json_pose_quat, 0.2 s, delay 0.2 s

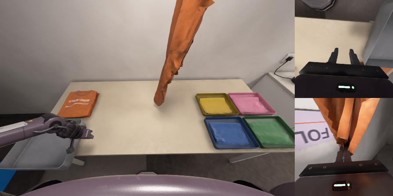R 657 -200 1045, 74 67 0, -67 74 0, 3. L 371 368 167, 17 0 -99, 0 100 0, 36. Base. Head 0 50. Camera 132 -18 844, 64 1 -77, 0 -100 -1
{"right": {"position": [0.657, -0.200, 1.045], "rotation": [0.661, -0.253, 0.659, 0.255], "gripper": 0.003}, "left": {"position": [0.371, 0.368, 0.167], "rotation": [0.085, 0.002, 0.996, 0.002], "gripper": 0.036}, "base": [0.000, 0.000, 0.000], "head": [0.001, 0.874]}

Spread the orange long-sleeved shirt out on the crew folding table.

{"right": {"position": [0.657, -0.196, 1.046], "rotation": [0.662, -0.254, 0.658, 0.255], "gripper": 0.004}, "left": {"position": [0.371, 0.370, 0.167], "rotation": [0.085, 0.002, 0.996, 0.001]}}
